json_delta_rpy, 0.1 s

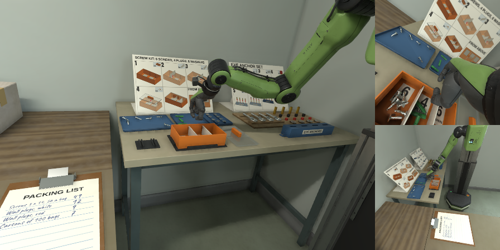R 413 -396 868, 2 10 -100, 18 -98 -9, 10, tips 18 29 107, 18 65 108, 7 43 73, -10 40 65. Base. Camera 608 359 1156, -20 -91 -37, -98 17 11

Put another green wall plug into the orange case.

{"arm": {"position": {"x": 2.3, "y": -11.2, "z": -2.1}, "rotation": {"roll": 0.4, "pitch": 0.6, "yaw": -6.7}}}
